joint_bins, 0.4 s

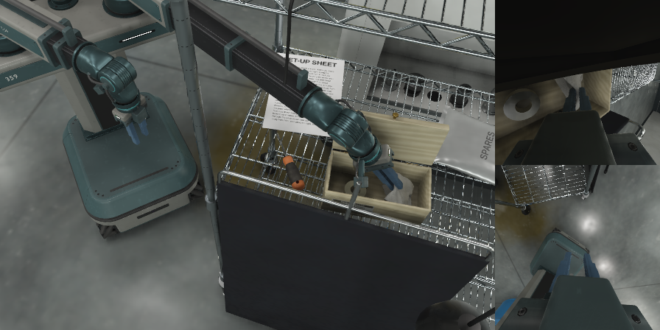R joints -29 19 21 0 -90 0, 432 48 814, -1 0 -100, 50 -87 -1, 24. L joints 19 193 195 -23 -59 130, 885 547 863, 38 49 -79, 48 63 61, 6. Torso joints 563. Camera 1213 4 1812, -48 22 -85, 44 90 -1

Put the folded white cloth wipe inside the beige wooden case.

128 128 128 128 128 128 78 129 131 131 153 100 116 17 128
